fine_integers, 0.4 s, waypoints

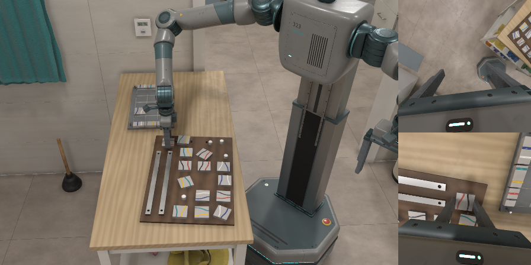R 479 -424 29, 0 0 -100, -75 -67 0, 54. L 539 488 477, 0 0 -100, 0 -100 0, 128. Base. Camera 1397 626 1262, -56 -52 -65, -68 73 0
47885,-42362,2865,-28643,12805,32,5413,53889,48788,47652,31405,3,-36,12800,0,0,0

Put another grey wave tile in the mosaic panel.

47883,-42417,4279,-28599,12932,54,4625,53891,48801,47648,31405,4,-52,12800,0,-6,-2
